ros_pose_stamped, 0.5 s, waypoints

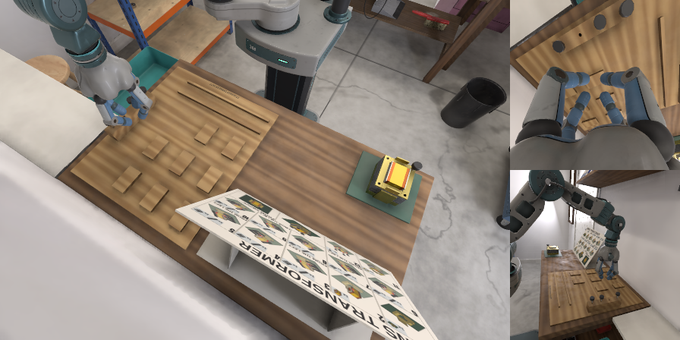R 584 -124 132, 0 1 -100, -32 95 1, 33, tips 0 -26 157, 26 0 157, 0 26 157, -26 0 157. Base. Camera 758 335 617, -37 -21 -91, -51 86 1
pose: {position: {x: 0.5838, y: -0.1238, z: 0.1320}, orientation: {x: 0.164, y: -0.986, z: -0.004, w: 0.000}}
gripper: {position: 0.0330}
thumb: {thumb_x: 0.0000, thumb_y: -0.0259, thumb_z: 0.1569}
index: {index_x: 0.0259, index_y: 0.0000, index_z: 0.1573}
middle: {middle_x: 0.0000, middle_y: 0.0261, middle_z: 0.1572}
ring: {ring_x: -0.0257, ring_y: 0.0000, ring_z: 0.1570}
base: {forward: 0.0000, left: 0.0000, turn_left: 0.000}

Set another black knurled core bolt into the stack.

pose: {position: {x: 0.6169, y: -0.2086, z: 0.1098}, orientation: {x: 0.371, y: -0.928, z: 0.001, w: 0.000}}
index: {index_x: 0.0264, index_y: 0.0000, index_z: 0.1573}
middle: {middle_x: 0.0000, middle_y: 0.0262, middle_z: 0.1571}
ring: {ring_x: -0.0258, ring_y: 0.0000, ring_z: 0.1569}
base: {forward: -0.0001, left: 0.0000, turn_left: 0.000}
